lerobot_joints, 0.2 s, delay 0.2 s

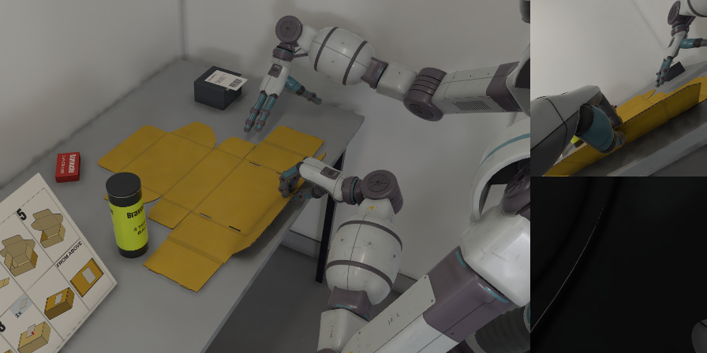R joints 67 33 -18 63 73 -98 -81, 788 -374 833, -1 -1 -100, 6 100 -1, 119, tips 126 -19 101, 37 177 119, 7 189 126. L joints 50 26 -72 126 -37 -87 71, 575 -53 867, 59 0 -81, -81 1 -59, 0, tips 21 -46 153, 29 -63 155, 6 -65 154. Torso joints 472. Base. Camera 172 929 1810, 33 -68 -65, -88 -47 4
{"right_j1.pos": 66.9, "right_j2.pos": 32.7, "right_j3.pos": -18.0, "right_j4.pos": 63.1, "right_j5.pos": 73.2, "right_j6.pos": -97.7, "right_j7.pos": -80.9, "right_grip.pos": 100, "right_thumb_x.pos": 126.2, "right_thumb_y.pos": -19.3, "right_thumb_z.pos": 100.8, "right_index_x.pos": 37.2, "right_index_y.pos": 177.4, "right_index_z.pos": 119.4, "right_middle_x.pos": 6.5, "right_middle_y.pos": 189.2, "right_middle_z.pos": 126.4, "left_j1.pos": 50.0, "left_j2.pos": 26.4, "left_j3.pos": -71.8, "left_j4.pos": 126.5, "left_j5.pos": -36.6, "left_j6.pos": -86.8, "left_j7.pos": 71.5, "left_grip.pos": 0, "left_thumb_x.pos": 21.2, "left_thumb_y.pos": -45.9, "left_thumb_z.pos": 152.8, "left_index_x.pos": 29.3, "left_index_y.pos": -63.2, "left_index_z.pos": 154.6, "left_middle_x.pos": 5.8, "left_middle_y.pos": -64.8, "left_middle_z.pos": 153.8, "t1.pos": 471.6, "forward.pos": 0.0, "left.pos": 0.0, "turn_left.pos": 0.0}

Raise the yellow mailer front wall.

{"right_j1.pos": 66.8, "right_j2.pos": 32.7, "right_j3.pos": -18.0, "right_j4.pos": 63.2, "right_j5.pos": 73.1, "right_j6.pos": -97.6, "right_j7.pos": -80.9, "right_grip.pos": 100, "right_thumb_x.pos": 111.9, "right_thumb_y.pos": -32.0, "right_thumb_z.pos": 109.4, "right_index_x.pos": 37.7, "right_index_y.pos": 176.8, "right_index_z.pos": 120.0, "right_middle_x.pos": 6.7, "right_middle_y.pos": 189.4, "right_middle_z.pos": 126.1, "left_j1.pos": 50.3, "left_j2.pos": 26.3, "left_j3.pos": -70.5, "left_j4.pos": 131.6, "left_j5.pos": -32.2, "left_j6.pos": -91.7, "left_j7.pos": 67.7, "left_grip.pos": 0, "left_thumb_x.pos": 23.5, "left_thumb_y.pos": -68.0, "left_thumb_z.pos": 144.8, "left_index_x.pos": 28.7, "left_index_y.pos": -45.6, "left_index_z.pos": 146.6, "left_middle_x.pos": 6.0, "left_middle_y.pos": -61.4, "left_middle_z.pos": 152.2, "t1.pos": 471.7, "forward.pos": 0.1, "left.pos": 0.0, "turn_left.pos": 0.0}
